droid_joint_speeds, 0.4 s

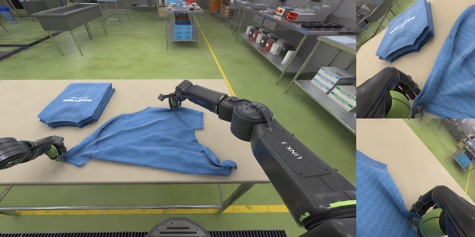R joints 80 -1 -96 38 -107 43 -155, 683 26 815, 1 0 -100, 93 38 1, 0, tips 17 44 122, 22 58 126, 4 58 125, -13 52 122, -28 54 110. L joints 58 98 -81 119 44 -48 69, 381 479 827, 0 1 -100, -91 -42 -1, 18, tips 15 -30 125, 21 -63 125, 4 -63 125, -12 -63 121, -27 -65 109. Torso joints 362. Base. Head 0 46. Camera 102 3 1332, 70 0 -72, 0 -100 0

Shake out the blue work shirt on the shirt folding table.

[0.00, 0.00, 0.00, 0.00, 0.00, 0.00, 0.00, 1.00, 0.000, 0.000, 0.000, 0.000, 0.000, 0.000, 0.000, 0.000, 0.000, 0.000, 0.000, 0.000, 0.000, 0.000, 0.000, 0.00, 0.00, 0.00, 0.00, 0.00, 0.00, 0.00, 0.65, 0.000, 0.019, 0.000, 0.000, -0.020, 0.000, 0.000, -0.020, 0.000, 0.000, -0.021, 0.000, 0.000, -0.021, 0.000, 0.000, 0.000, 0.000, 0.000, 0.00, 0.00]
